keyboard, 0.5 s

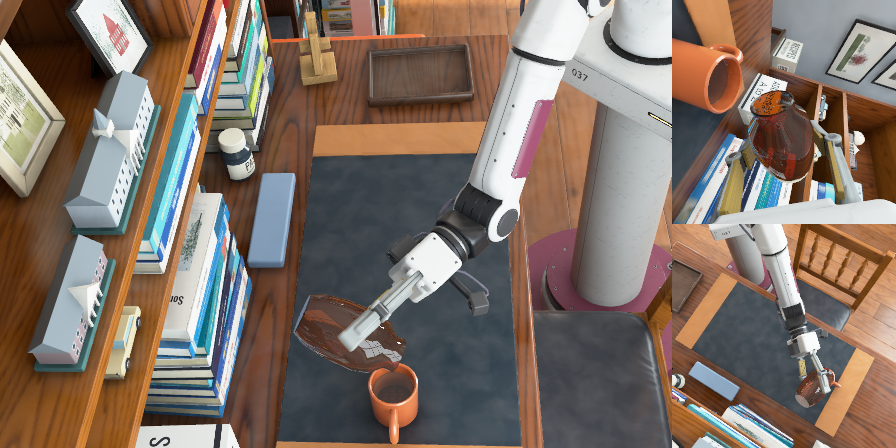R -89 985 637, -73 9 -68, 27 -87 -41, 81. Camera 1143, -8 76 65, 99 10 0

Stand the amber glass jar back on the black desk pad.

> a20 f11 w31 k19 e5 l25 x10
